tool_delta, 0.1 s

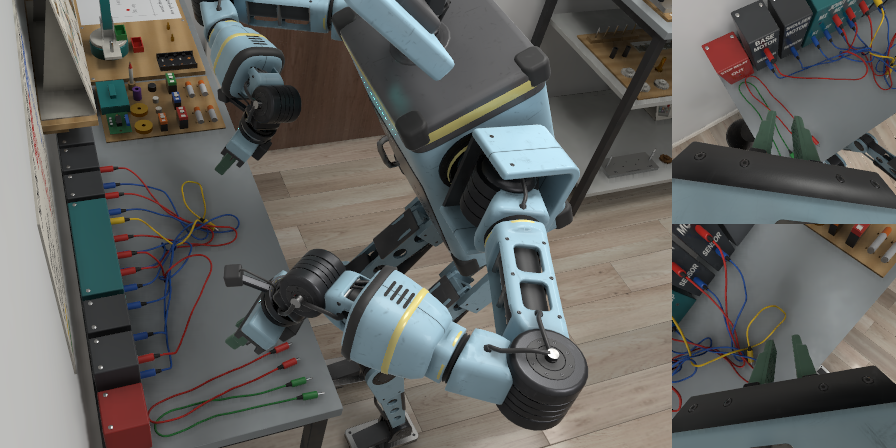R -97 1007 1098, -44 88 15, 32 1 95, 23. L -29 935 641, -46 87 18, 38 1 93, 23. Base. Camera 1110, 9 72 69, 99 -13 0

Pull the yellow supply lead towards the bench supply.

R507500498500503500500 L500500500 B500500500
